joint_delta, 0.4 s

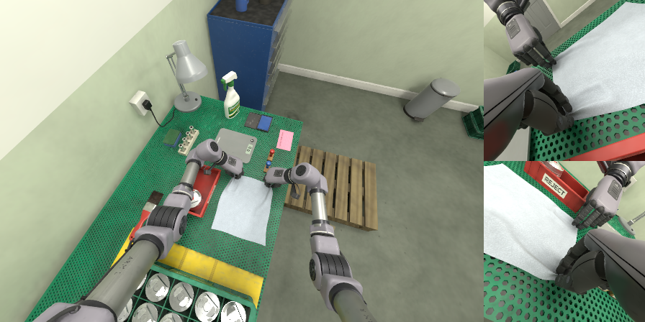R joints 21 4 62 -139 77 95, 509 -101 15, 0 0 -100, 23 97 0, 1, tips 15 38 125, 21 55 126, 5 54 125, -11 40 66, -27 38 59. L joints 35 1 38 -142 81 75, 538 79 15, 0 0 -100, 9 100 0, 4, tips 15 -36 125, 21 -56 125, 5 -55 125, -11 -40 66, -27 -38 59. Torso joints 491. Base. Head 6 63. Camera 222 7 823, 44 5 -89, 11 -99 0

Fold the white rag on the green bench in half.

R496497509495503505499t500505500i499493499m500493500r500500500l500500500 L491499518498507508496t500492500i500506500m500507500r500500500l500500500 B500500500
